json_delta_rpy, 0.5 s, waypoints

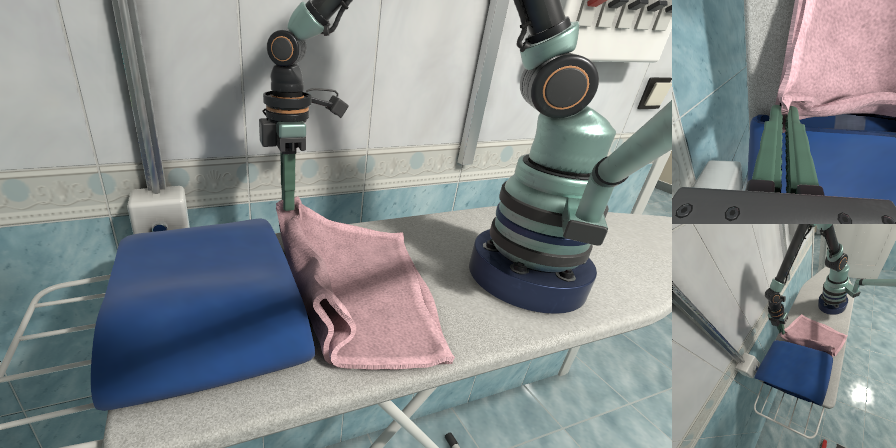R 383 102 965, 0 0 -100, -68 73 0, 3. Camera 69 610 1244, 36 -81 -47, -90 -43 5

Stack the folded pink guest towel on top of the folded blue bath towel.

{"arm": {"position": {"x": 42.5, "y": 19.1, "z": 28.2}, "rotation": {"roll": 0.0, "pitch": 0.0, "yaw": 1.4}, "grip": 0.06}}
